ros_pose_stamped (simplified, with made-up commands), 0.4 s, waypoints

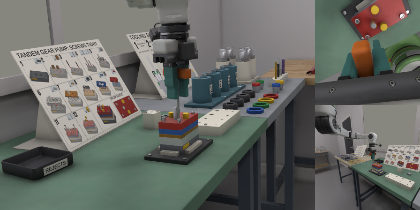R 653 -186 997, 0 0 -100, -70 -72 0, 21. Base. Camera 612 724 1169, 10 -97 -21, -99 -8 -6
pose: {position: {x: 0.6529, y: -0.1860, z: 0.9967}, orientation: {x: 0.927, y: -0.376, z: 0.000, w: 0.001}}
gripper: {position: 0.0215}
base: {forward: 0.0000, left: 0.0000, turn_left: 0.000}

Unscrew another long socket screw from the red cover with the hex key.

pose: {position: {x: 0.6531, y: -0.1861, z: 0.9954}, orientation: {x: 0.999, y: 0.044, z: 0.000, w: 0.001}}
gripper: {position: 0.0001}
base: {forward: -0.0002, left: 0.0000, turn_left: 0.000}
